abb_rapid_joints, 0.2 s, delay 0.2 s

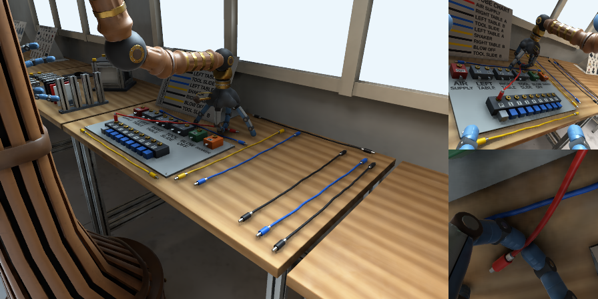R joints -31 13 26 73 -6 -84 -20, 611 -145 7, 0 0 -100, 90 43 0, 2, tips 0 -10 164, 129 0 170, 0 11 165, -127 0 171. L joints 13 -56 33 98 126 -90 34, 123 297 244, 84 -55 2, -19 -26 95, 195, tips 0 110 179, 110 0 179, 0 -109 179, -109 0 179. Torso joints 622. Camera -220 -1006 505, 63 64 -44, 72 -70 0
T_ROB_R: MoveAbsJ [-30.6,12.8,26.3,72.7,-5.8,-84.2,-19.8], vmax, fine, tool0;
T_ROB_R: g_MoveTo 1.8;
T_ROB_R: Set_thumb [0.0,-10.4,164.4];
T_ROB_R: Set_index [128.9,-0.4,170.4];
T_ROB_R: Set_middle [-0.4,10.9,164.6];
T_ROB_R: Set_ring [-127.2,-0.3,171.1];
T_ROB_L: MoveAbsJ [13.0,-55.8,33.0,97.9,125.9,-89.8,33.6], vmax, fine, tool0;
T_ROB_L: g_MoveTo 195.4;
T_ROB_L: Set_thumb [0.0,109.8,178.6];
T_ROB_L: Set_index [110.1,0.0,178.6];
T_ROB_L: Set_middle [0.0,-109.4,179.4];
T_ROB_L: Set_ring [-109.3,0.0,179.3];
Set_torso [621.8];

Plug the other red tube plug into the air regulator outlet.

T_ROB_R: MoveAbsJ [-30.6,12.7,26.3,73.2,-5.7,-84.8,-19.9], vmax, fine, tool0;
T_ROB_R: g_MoveTo 0.0;
T_ROB_R: Set_thumb [0.0,-5.1,160.5];
T_ROB_R: Set_index [123.1,-0.3,173.9];
T_ROB_R: Set_middle [-0.3,2.2,158.5];
T_ROB_R: Set_ring [-120.7,0.4,174.6];
T_ROB_L: MoveAbsJ [13.1,-55.8,33.0,98.0,125.9,-89.7,33.6], vmax, fine, tool0;
T_ROB_L: Set_thumb [0.0,110.3,178.7];
T_ROB_L: Set_index [110.2,0.0,178.5];
T_ROB_L: Set_middle [0.0,-109.8,179.2];
T_ROB_L: Set_ring [-109.9,0.0,179.5];
